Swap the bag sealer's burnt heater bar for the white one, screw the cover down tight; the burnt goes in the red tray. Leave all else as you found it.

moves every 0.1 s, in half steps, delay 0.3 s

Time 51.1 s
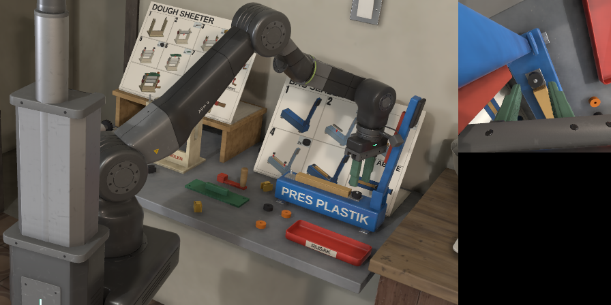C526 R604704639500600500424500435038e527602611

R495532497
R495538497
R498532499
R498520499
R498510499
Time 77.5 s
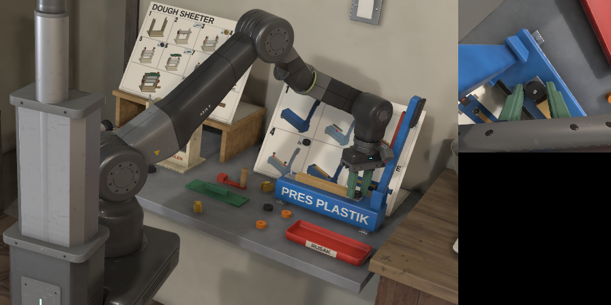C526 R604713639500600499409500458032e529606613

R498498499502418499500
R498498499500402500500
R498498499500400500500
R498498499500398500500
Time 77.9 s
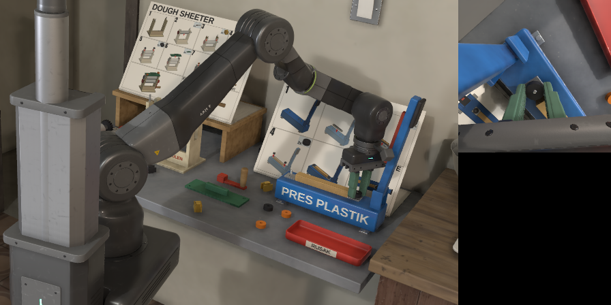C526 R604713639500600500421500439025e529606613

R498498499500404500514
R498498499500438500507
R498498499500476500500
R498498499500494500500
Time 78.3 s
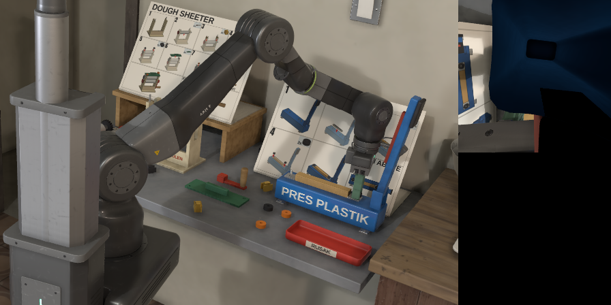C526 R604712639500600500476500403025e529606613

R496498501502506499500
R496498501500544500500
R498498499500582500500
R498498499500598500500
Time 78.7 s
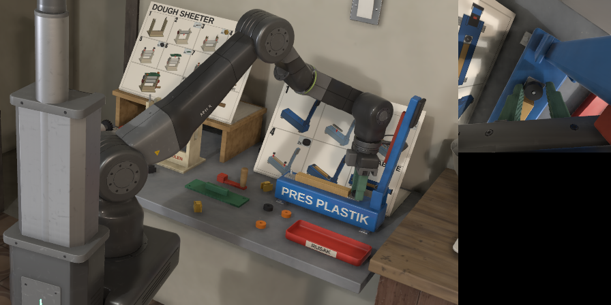C526 R604713639500600500504500400032e529606613

R498496499500602500500
R498496499500602500500
R498498499499594498481
R498498499499560498500
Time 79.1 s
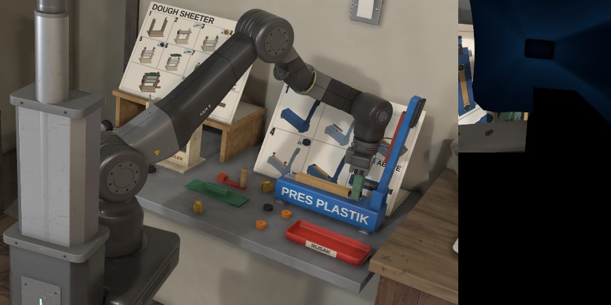C526 R604713639500600500446500416032e529606613

R498498501500524500500
R498498499500508500500
R498498499500496500500
R498498499500456500500
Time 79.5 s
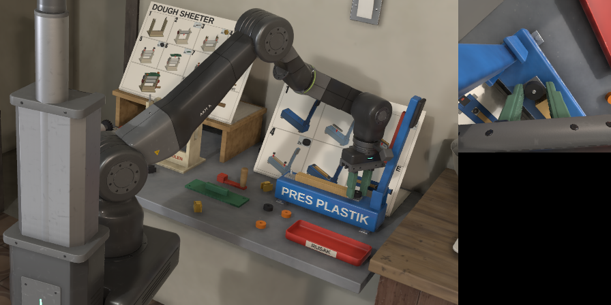C526 R604712639500600499410500457032e529606613

R498496499500418500500
R498498499500402500500
R498498499500398500500
R498498499500398500500
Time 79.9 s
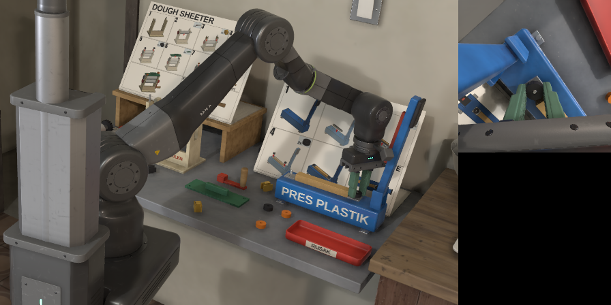C526 R604712639500600500420500440023e529606613

R498498499500404500514
R498498499500438500509
R498498499500476500500
R498498499500494500500
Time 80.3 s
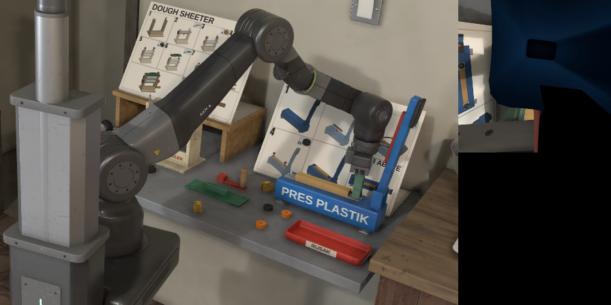C526 R604712639501600500475500403023e529606613

R496498499500506500500
R496498499500542500500
R498498499500582500500
R498498501500600500500
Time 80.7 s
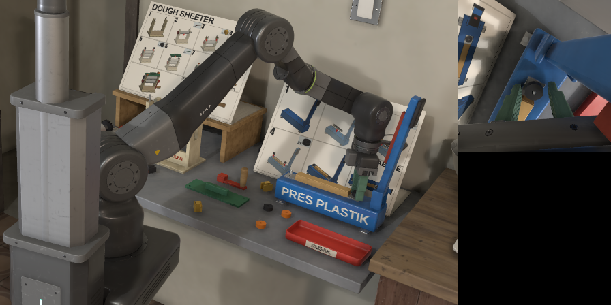C526 R604712639501600500504500400032e529606613

R498498501500602500500
R498498501500600500500
R499498498500594500481
R499498498501562498500
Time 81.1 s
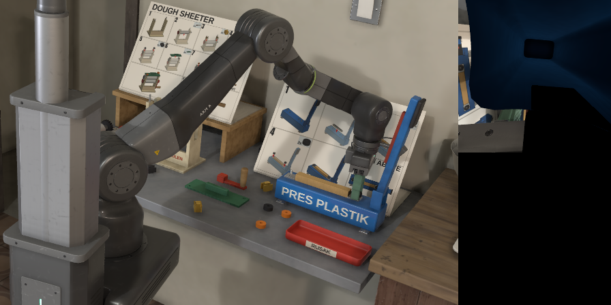C526 R604712639500600499446500416032e529606613

R498498499501526498500
R498496499500506500500
R498496499500494500500
R498496499500456500500
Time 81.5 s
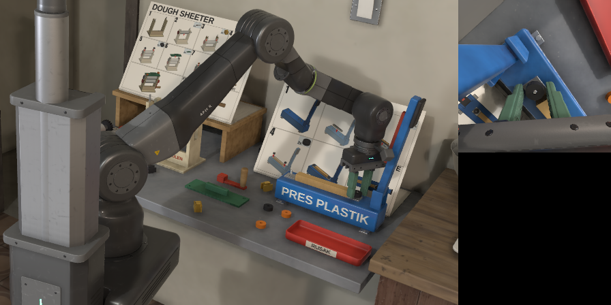C526 R604713639500600500409500458025e529606613

R498496499500418500500
R498498499500402500500
R498498499500398500500
R498498499500398500500
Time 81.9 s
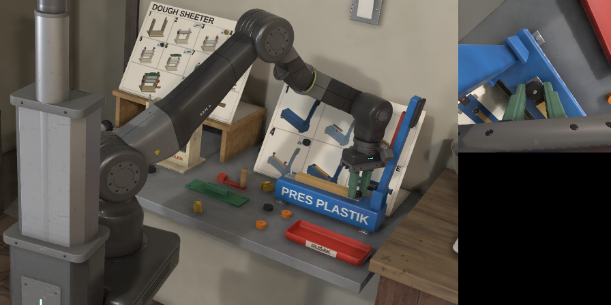C526 R604713639500600500420500439025e529606613

R498498499500406500515
R498498499500438500507
R498498499500474500500
hold
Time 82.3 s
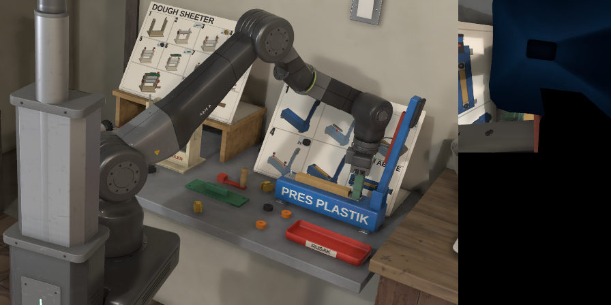C526 R604713639500600500484500401025e529606613

R498498499500506500500
R496498501500544500500
R496496501500582500500
R498496499500598500500
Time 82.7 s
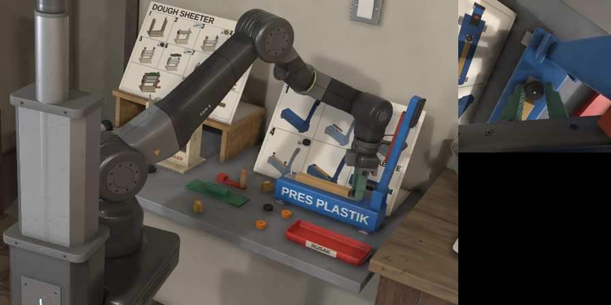C526 R604713639500600500504500400032e529606612

R498498499500602500500
R498500499500602500500
R498498499500594500481
R498496501499562498500
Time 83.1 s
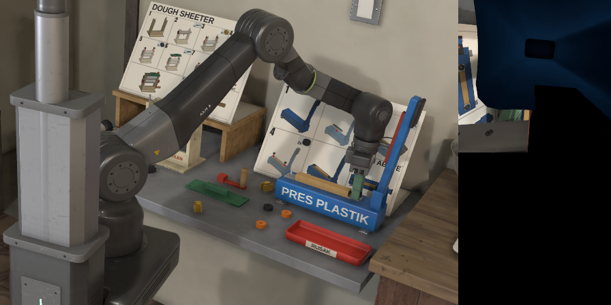C526 R604712639500600500446500416032e529606613

R498498501499526498500
hold
R498498499502492499500
R498498499502456499500
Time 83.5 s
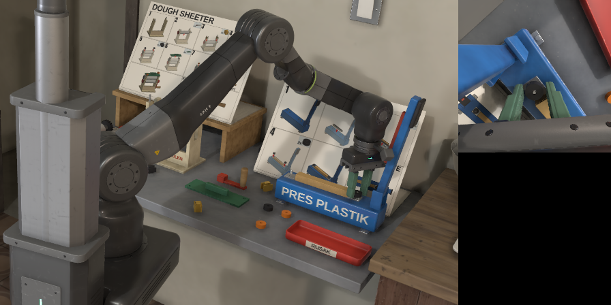C526 R604712639500600499410500456028e529606613

R498498499500420500500
R498498499500402500500
R498498499500398500500
R498498499500398500500
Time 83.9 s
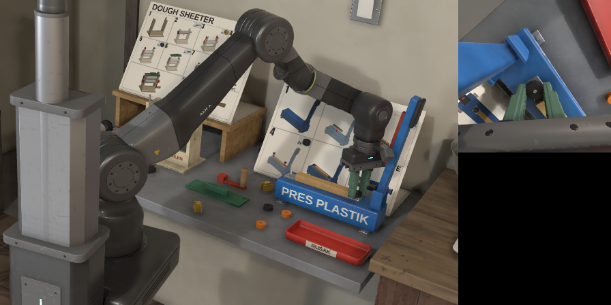C526 R604712639500600500416500446023e529606613

R498498499500406500515
R498498499500438500509
R498498499502474499500
hold
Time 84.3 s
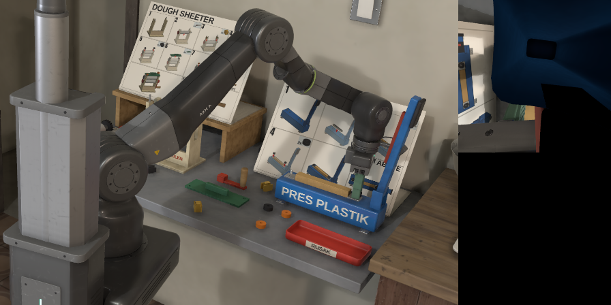C526 R604712639501600500484500401023e529606613

R496498501
hold
hold
hold
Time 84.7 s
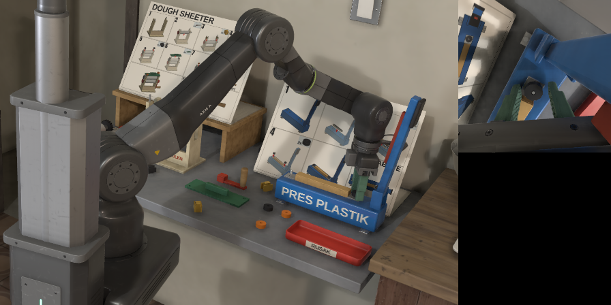C526 R604712639501600500504500400037e529606612

hold
R498498501500542500500
R498498501500586500500
R498498499500600500500
R497498497500602500500
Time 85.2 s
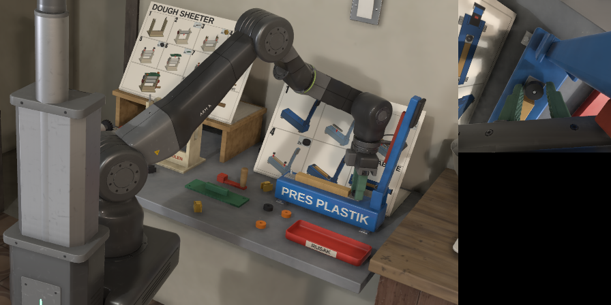C526 R604712639501600500500500400032e529606612

R498498499500602500500
R498498499500594500481
R498498499500560500500
R498498499500526500500
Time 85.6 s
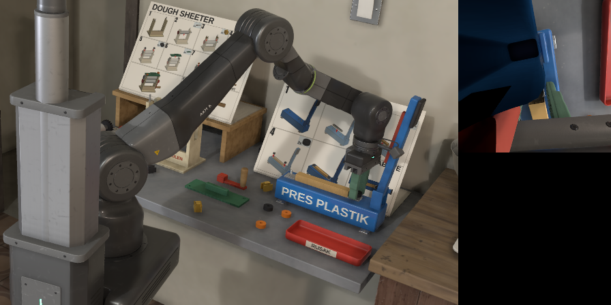C526 R604712639500600499424500435032e529606613

hold
R498498499500494500500
R498496499502456499500
R498496499500418500500
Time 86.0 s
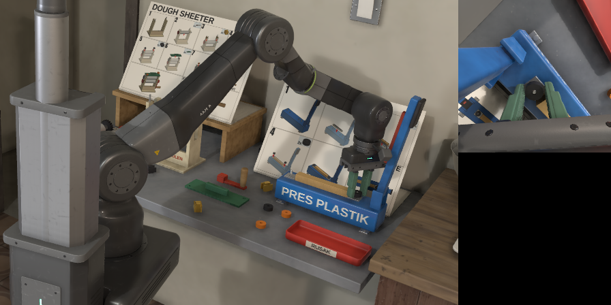C526 R604712639500600499409500459025e529606613

R498496499500402500500
R498496499500398500500
R498496499500398500500
R498498499500406500514
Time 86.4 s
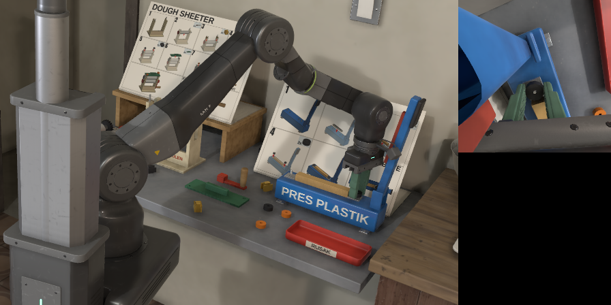C526 R604712639500600500433500425025e529606613

R498498499500440500507
R498498501500474500500
hold
R496498501502506499500
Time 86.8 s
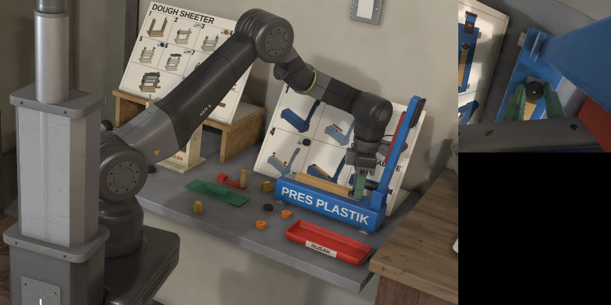C526 R604712639500600500498500400025e529606613

R496498501502544499500
R498498499500582500500
R498498499500598500500
R498498499500602500500
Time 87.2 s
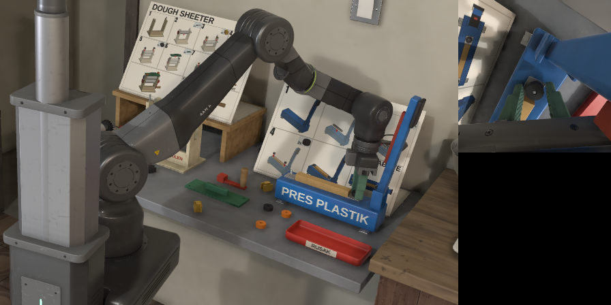C526 R604712639501600500498500400032e529606613

R498498499500602500500
R498498499500596500481
R498498499500562500500
R498498499500524500500
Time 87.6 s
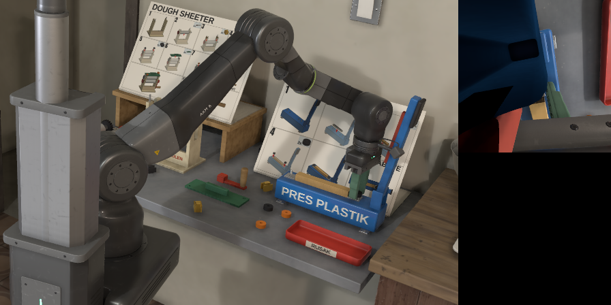C526 R604712639500600500431500428032e529606613

R498498499500506500500
R498498499500494500500
R498498499500456500500
R498498499500418500500
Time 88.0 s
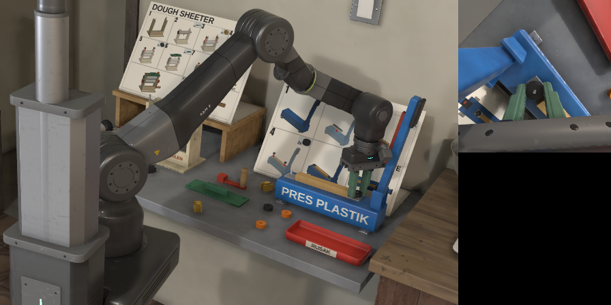C526 R604712639500600499409500459024e529606613

R498496499500402500500
R498496499502400499500
R498498499502398499500
R496498499500406500500
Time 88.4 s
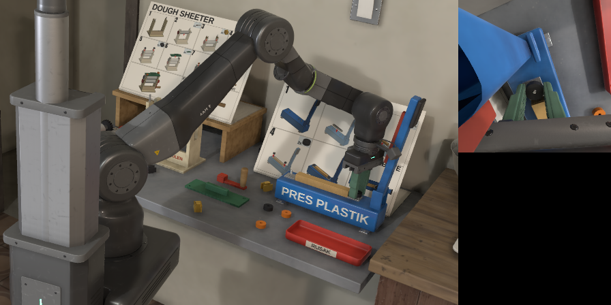C526 R604712639500600500433500425024e529606613

R496496501500440500500
R498492499500478500500
R498488499500496500500
R498488499
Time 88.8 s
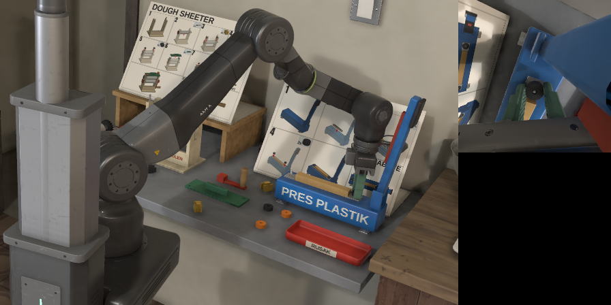C526 R604712639500600500501500400024e529606612

hold
hold
hold
R498486499
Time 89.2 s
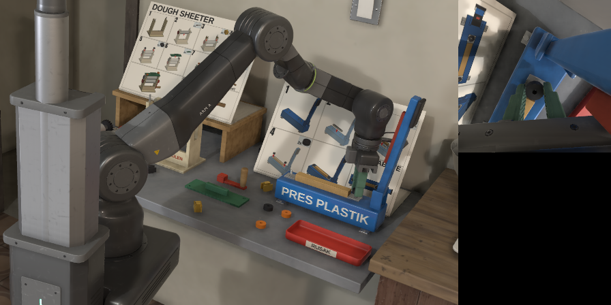C526 R604711639500600500503500400024e528605612

R493474498
R474466495499506498500
R450468491500512500500
R424476485500524500500
R406492480500538500500
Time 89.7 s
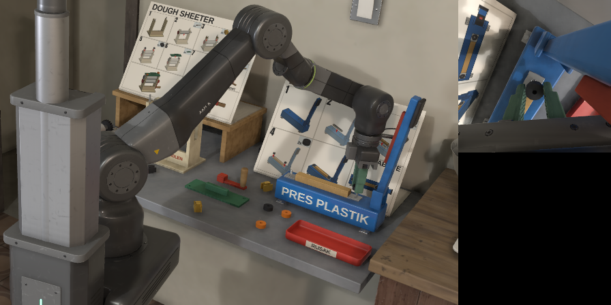C526 R603707639500600500502500400024e527604612

R406512480500544500500
R419534483500544500500
R445560488501540502500
R465576495501536502500
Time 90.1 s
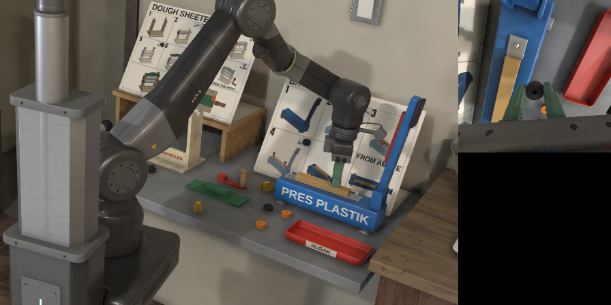C526 R584705635501600500476500403024e514590608

R483578498500528500500
R493568498500518500500
R498550499
R498534499
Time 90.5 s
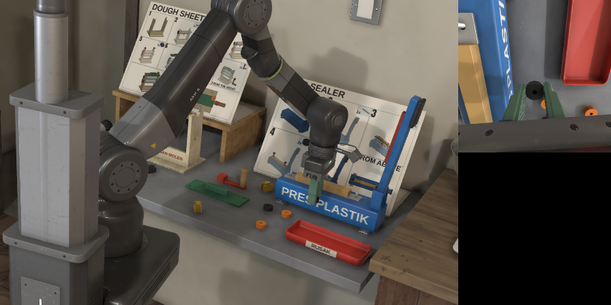C526 R575720634500600500450500413024e516593612

R498518499499500498500
R498508499499500498516
R498504499
hold
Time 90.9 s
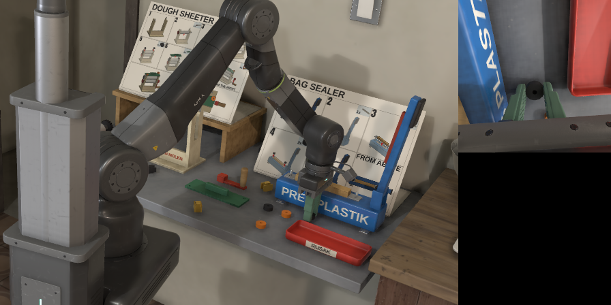C526 R575729634500600500447500415024e520598614

hold
hold
hold
hold
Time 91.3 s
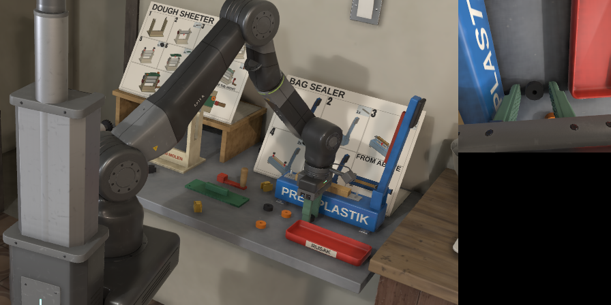C526 R575730634501600500448500415040e520598614

hold
R498482501
R498462501
R498436501
R498418501
R498412509
R500418523
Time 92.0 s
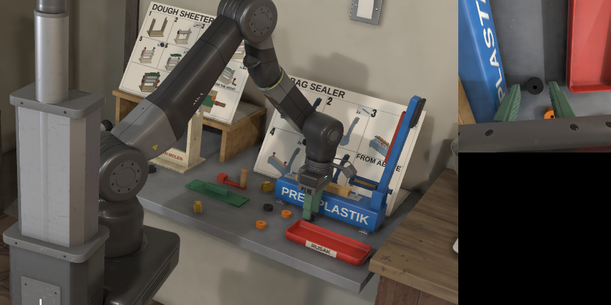C526 R575724634501600500448500415040e519596613

R502438545
R502462562
R504482567
R505494565
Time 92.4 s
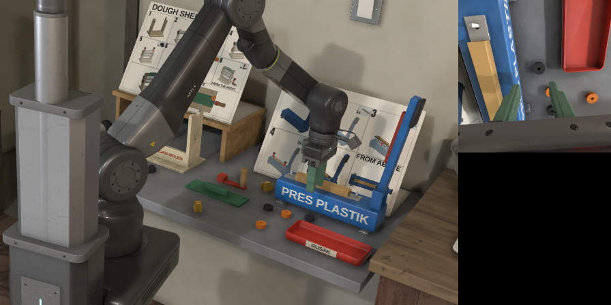C526 R575706637501600500447500415040e511588609

R503500551
R501500535
R501498518
R500498508
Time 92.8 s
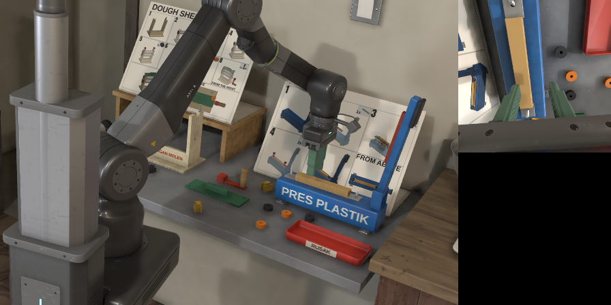C526 R577703652501600499448500415040e510590615

R499500504
hold
hold
hold
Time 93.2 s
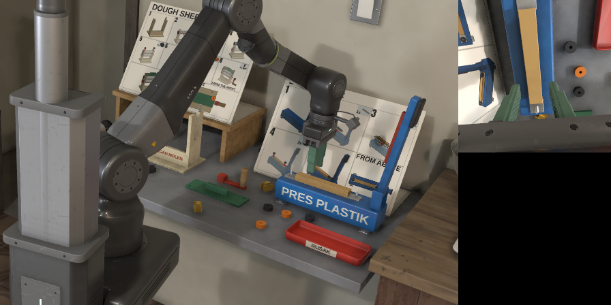C526 R577703656501600500448500415040e510593618

R496516501
R496534501
R496540501
R498534501
R498524499
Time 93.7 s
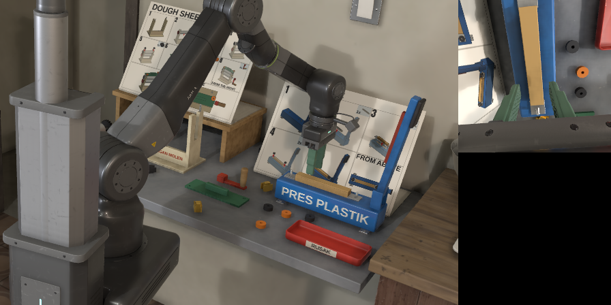C526 R577706656500600500448500415040e511593618

R498512499
hold
hold
R498498499500500500471
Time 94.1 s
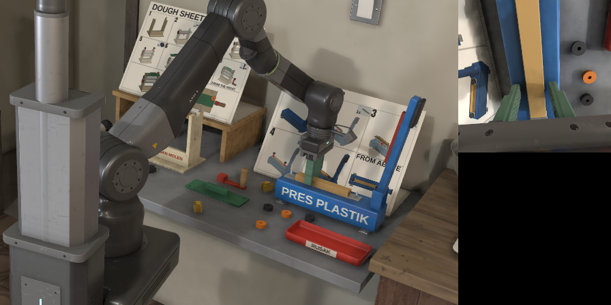C526 R577713657501600500448500415040e513597621

hold
R499500498
hold
hold
hold
